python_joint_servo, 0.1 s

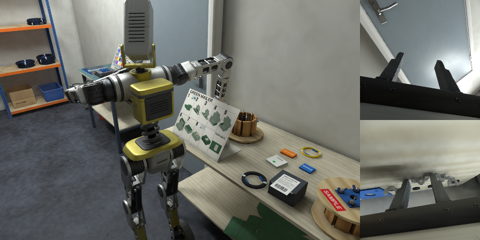R joints 33 100 -109 97 -2 -37 159, 132 -687 817, 18 -64 -74, 97 26 0, 40. L joints 72 10 -79 114 3 -42 34, 405 -205 1205, 50 -87 0, 71 41 57, 62. Torso joints 473. Base. Camera -1032 486 1620, 74 -49 -46, -56 -83 -2
right.servo_j([0.584, 1.746, -1.908, 1.686, -0.036, -0.649, 2.768])
right.gripper.move(0.040)
left.servo_j([1.258, 0.175, -1.374, 1.986, 0.047, -0.734, 0.589])
left.gripper.move(0.062)
torso.move(0.473)
base.move(0.000, 0.000, 0.000)

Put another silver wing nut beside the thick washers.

right.servo_j([0.580, 1.741, -1.899, 1.688, -0.008, -0.667, 2.744])
right.gripper.move(0.000)
